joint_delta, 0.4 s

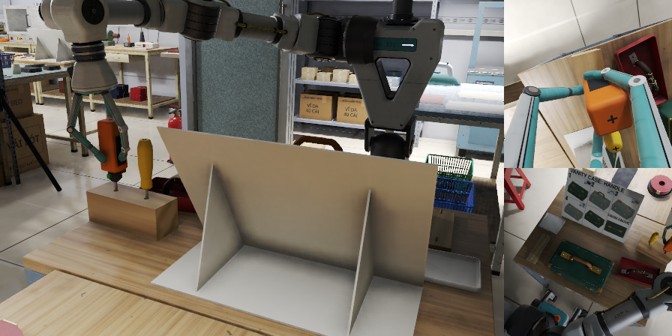R joints 110 40 -113 34 -71 95 38, 700 -436 927, -8 4 -100, -70 71 8, 30, tips 0 -9 194, 24 -16 193, -2 26 195. Torso joints 260. Camera 1371 243 1222, -84 -43 -32, -46 89 1

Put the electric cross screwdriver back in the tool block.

R491501522495486506096503t500497500i502501500m498500500
